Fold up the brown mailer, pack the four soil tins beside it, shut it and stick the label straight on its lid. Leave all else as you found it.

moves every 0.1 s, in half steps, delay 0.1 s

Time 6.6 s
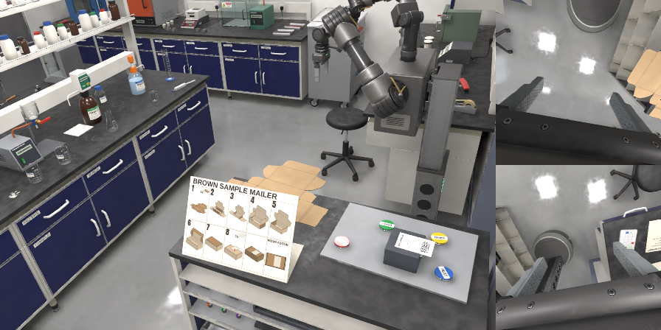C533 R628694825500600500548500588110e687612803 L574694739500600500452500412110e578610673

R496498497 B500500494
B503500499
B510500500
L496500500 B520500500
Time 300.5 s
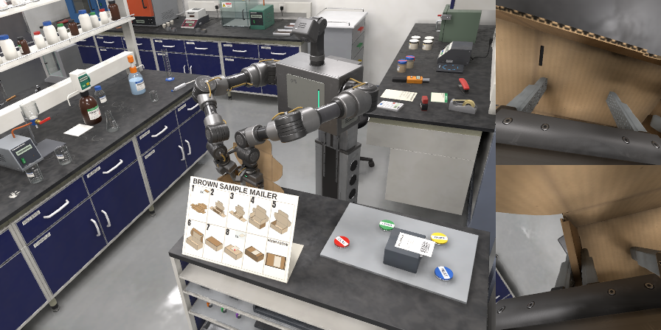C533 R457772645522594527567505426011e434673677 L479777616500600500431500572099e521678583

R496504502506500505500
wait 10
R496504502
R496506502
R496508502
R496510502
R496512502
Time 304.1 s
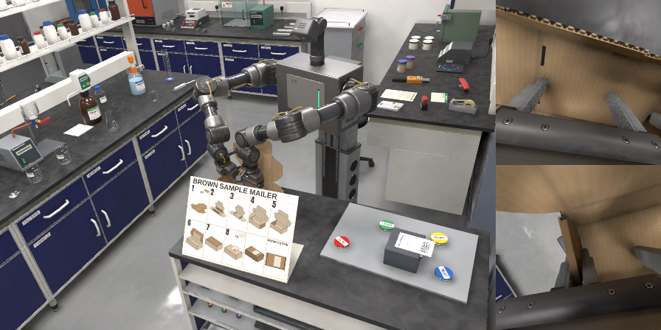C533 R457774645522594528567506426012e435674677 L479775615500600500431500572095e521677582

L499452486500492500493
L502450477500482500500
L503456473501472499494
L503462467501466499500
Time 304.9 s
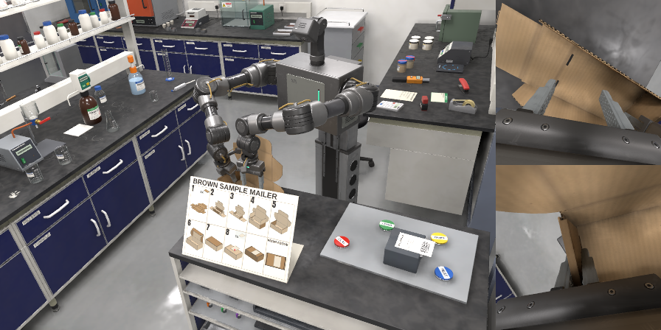C533 R457774645522594528567506426012e435674676 L480758606500600500412500547073e528666575

L509490470511464500497e531498466
L510496468514466499507e534508463
L510500468514466499500
L509500470514466499500
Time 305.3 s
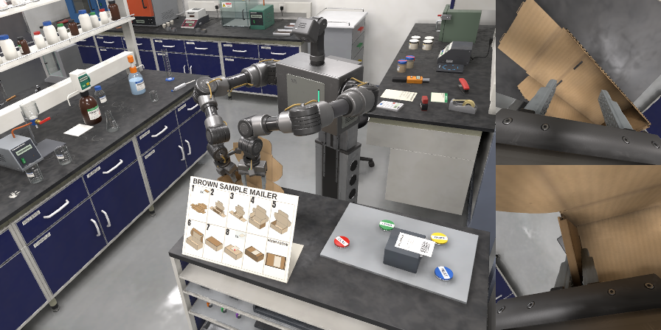C533 R457774645522594528567506426012e435674676 L483755600499600508403498522070e534665568

L510502471516466501500
L510502471516466501500
L509502470516466501500
R497514503 L509504470517466499500
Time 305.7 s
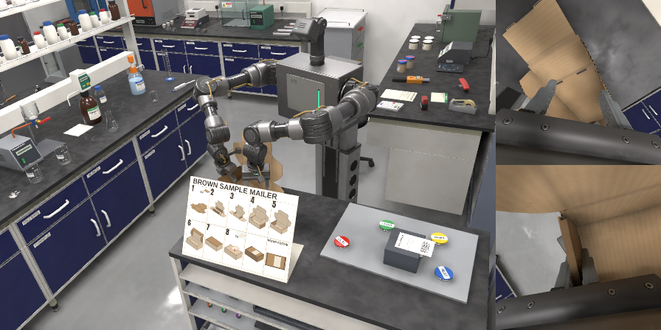C533 R457774645522594528567506426012e435674676 L485755594496598518400496497070e542669560

L509504473517466502500
L509506473517466502500
L508508474519468504500
L506512476520468505500
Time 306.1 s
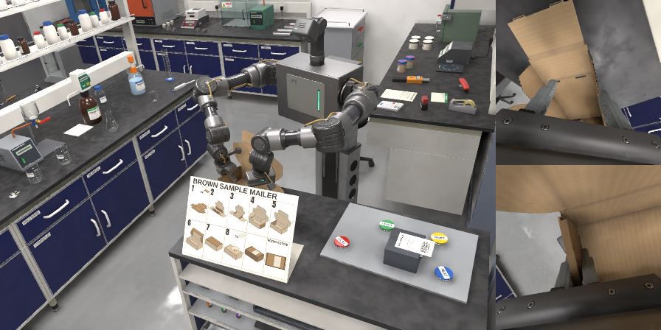C533 R457774645522594528567506426012e435674677 L487756589489596527404497473070e552674553

L506516479520470505503
L505522483521470506500
L500528489523472510497
L500536494525474515500
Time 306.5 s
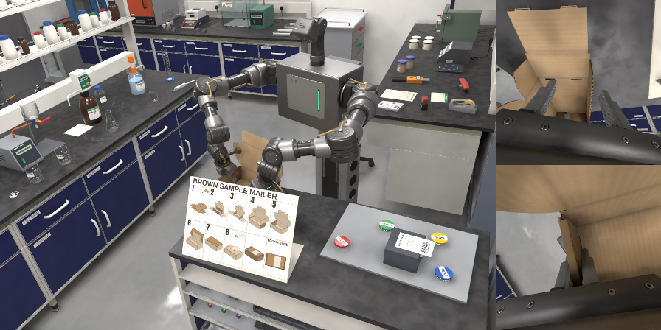C533 R457774645522594528567506426012e435674677 L489758585479590537412499452070e562681548

L497538497525478517496
L499536499522480515507
L499532499517482513500
L499524499515488511500e535532497
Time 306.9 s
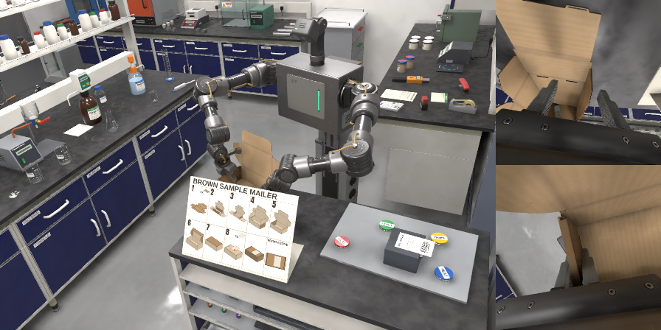C533 R457774645521594528567507426012e435674677 L489766584463580547422500438066e574694545

L499518499510492507500
L497508497504496504500
L497504500
hold
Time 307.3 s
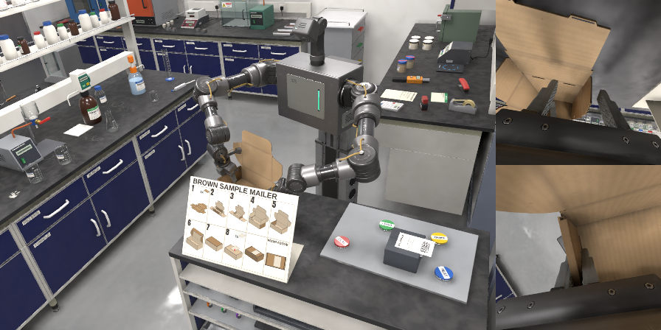C533 R457774645521594528567506426012e435674677 L489769584455574550426501433066e579699544

hold
L499502499
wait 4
L496504499
hold
hold
hold
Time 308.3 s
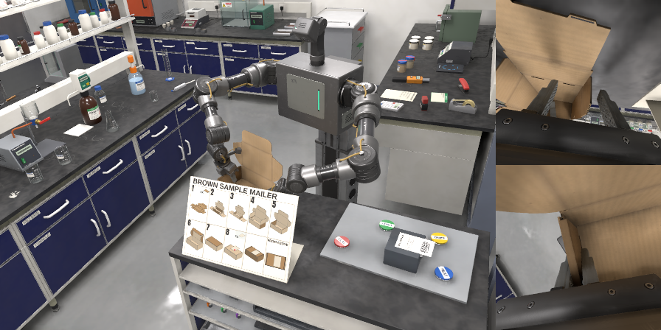C533 R457774645521594528567506426012e435674676 L489769584455574550426500433066e579699545

hold
L497504500
L497506500501500501500
L499510501503498503500
L500512503503498503500
L500512506503500503500
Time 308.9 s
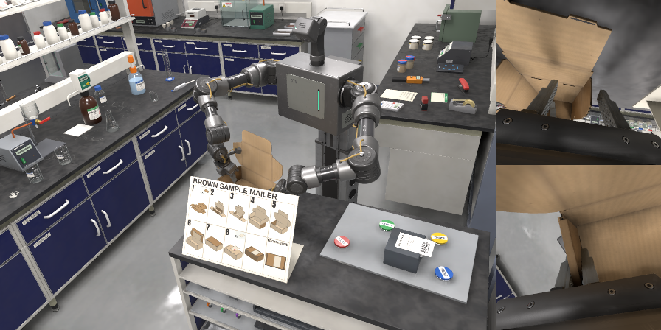C533 R457774645522594528567506426012e435674676 L488770584454573550426500432066e580700545

L499510504503500503500
L502510504503500503500
L503508506
L505506507501500501500
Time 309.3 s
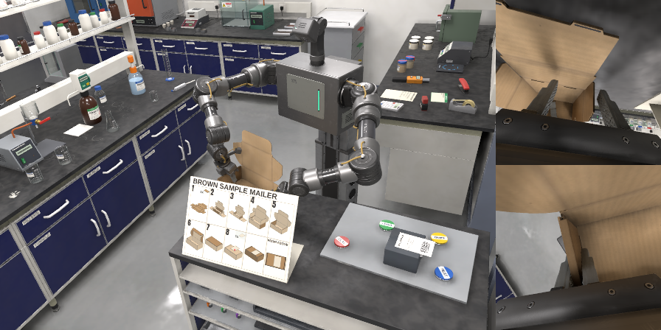C533 R457774645522594528567506426012e435674676 L489772586453572551426500432066e581702545

L505504507
L507502507
L506502508
L506500508
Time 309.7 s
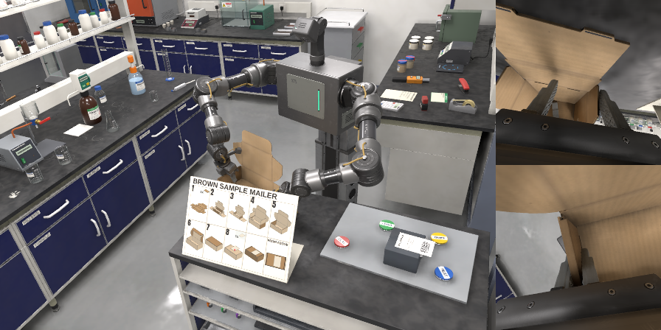C533 R457774645522594528567506426012e435674676 L490773587452571552426500432066e583703545

L506500508
L506500508
L506502508
L505502510
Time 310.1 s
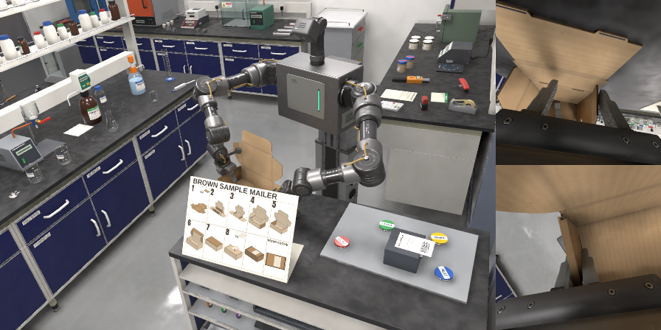C533 R457774645521594528567506426012e435674676 L492773589452571552427500432066e584704545

L505502510501500499500
L503500511
L503500511
L502500513
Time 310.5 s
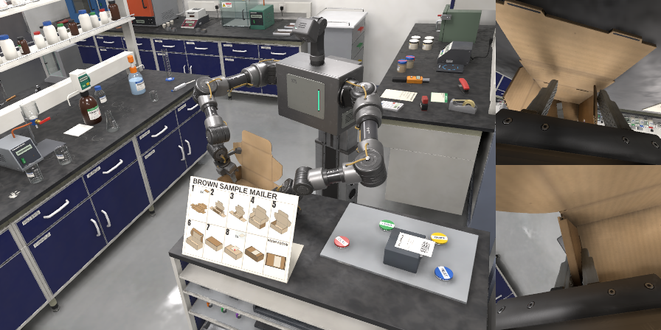C533 R457774645521594528567506426012e435674676 L493773591452571552427500432066e585704545

L500500511
L500500511
L498500511
L496500513
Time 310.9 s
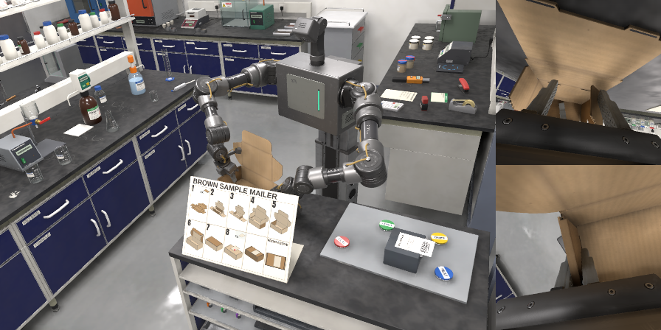C533 R457774645521594528567507426012e435674676 L494772593452571552427500432066e586705545

L495500512
L495500512
L493500510
L493502510
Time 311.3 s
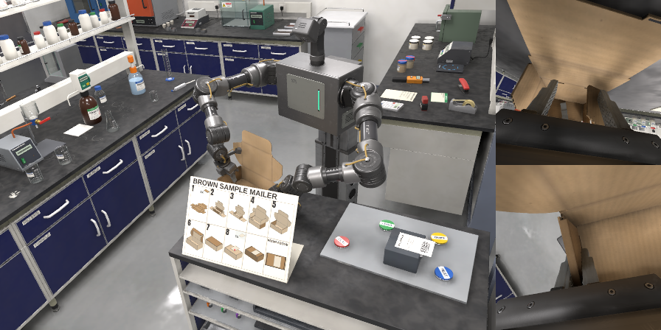C533 R457774645521594528567507426012e435674676 L494772596452571552427500432066e585705545

L493502510
L492500512
L490500510
L492502509
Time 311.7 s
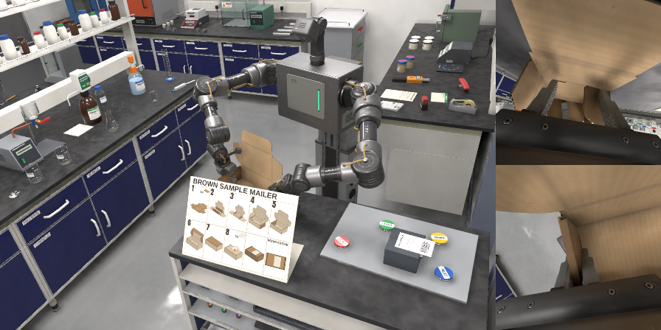C533 R457774645521594528567507426012e435674676 L493772598452571552427500432066e583706545

L492502509
L489500509
L489500509
L489502509
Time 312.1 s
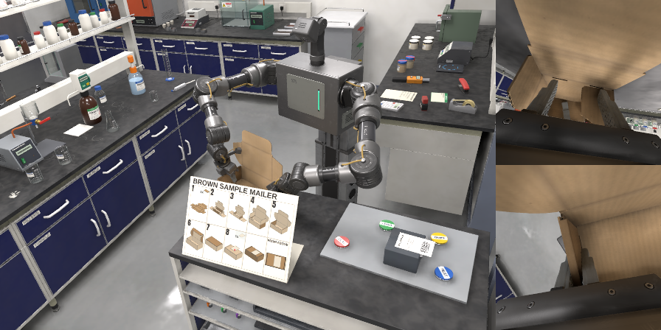C533 R457774645521594528567507426012e435674676 L491772600452571552427500432066e582706546

L489502509
L490502507
L490502507
L489502509e489496500
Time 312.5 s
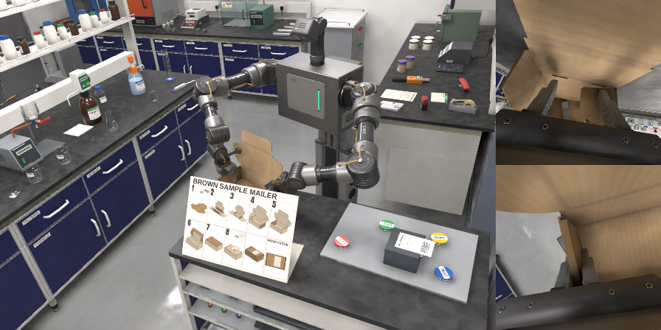C533 R457774645521594528567506426012e435674676 L489772602452571552427500432066e580707547

L489504509
L489502509
L490502507
L493502505
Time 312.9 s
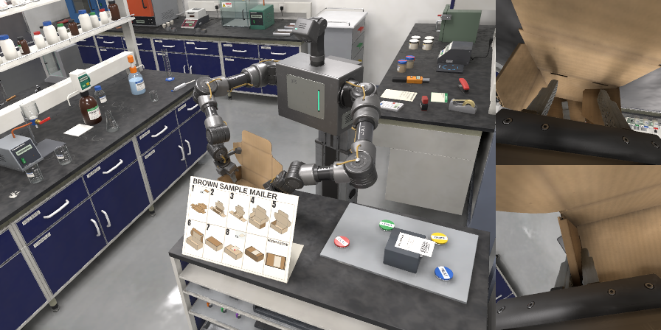C533 R457774645521594528567506426012e435674677 L488772604452571552427500432066e577706547

L496502502
hold
hold
L500502497
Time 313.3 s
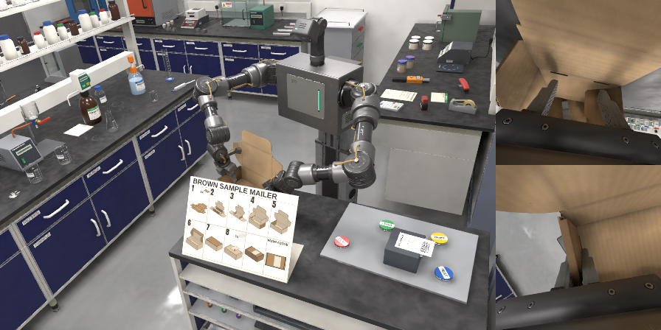C533 R457774645521594528567506426012e435674677 L487772605452571552427500432066e577707547

L504502493
L511502485
L516502480
L519502477
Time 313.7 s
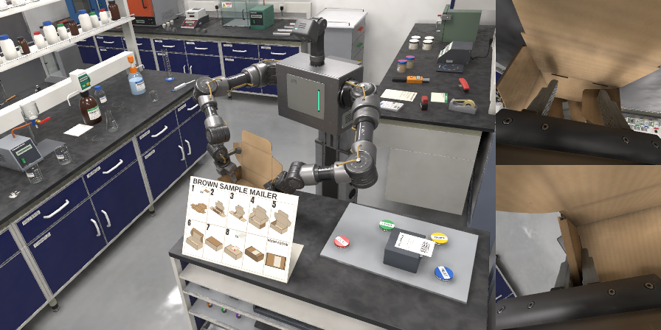C533 R457774645522594528567506426012e435674677 L489772603452571552427500432066e578707547

L523502475
L526502475
L529502472
L527502473
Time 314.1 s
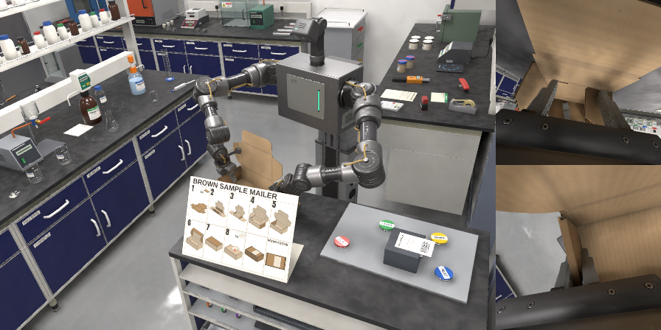C533 R457774645522594528567506426012e435674677 L494772598452571552427500432066e584706545

L527502476
L528502479
L530502479
L533502482
